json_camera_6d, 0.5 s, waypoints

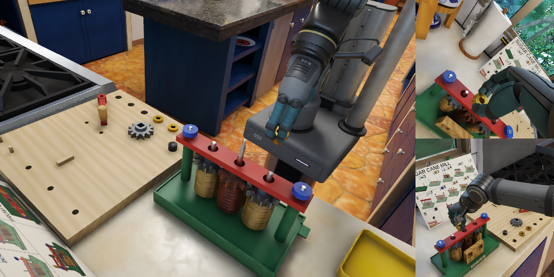R 120 -11 448, -12 79 60, -59 43 -68, 21, tips 13 22 104, 17 55 105, 4 57 105. Base. Camera 471, 11 -79 -61
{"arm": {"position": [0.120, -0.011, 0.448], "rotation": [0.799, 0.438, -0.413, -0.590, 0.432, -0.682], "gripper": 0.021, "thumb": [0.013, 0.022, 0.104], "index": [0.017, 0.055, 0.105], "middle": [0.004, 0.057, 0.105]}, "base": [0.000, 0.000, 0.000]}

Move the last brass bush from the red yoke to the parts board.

{"arm": {"position": [0.030, -0.084, 0.564], "rotation": [0.712, 0.495, -0.497, -0.692, 0.377, -0.616], "gripper": 0.006, "thumb": [0.013, 0.032, 0.102], "index": [0.018, 0.050, 0.103], "middle": [0.003, 0.053, 0.104]}, "base": [0.000, 0.000, 0.000]}
